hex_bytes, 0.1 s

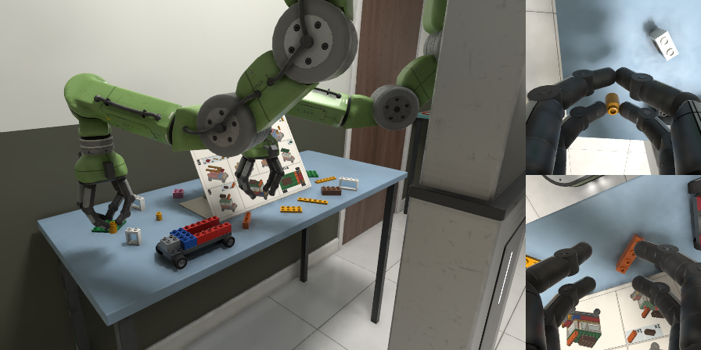R -8 308 818, 0 100 0, -91 0 -42, 36, tips 19 -26 147, 18 26 147, -18 26 147, -18 -26 147. L -329 312 653, 0 100 0, 69 0 73, 0, tips 19 8 145, 18 -5 144, -18 -14 146, -18 13 146. Base. Camera 413, 0 31 95, 100 0 0

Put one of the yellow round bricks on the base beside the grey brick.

7DF79B7FB7F8809729B378008008008008008008008008008008008007A588180D8008017E0FFF800800800800800800800800800800800800800800800
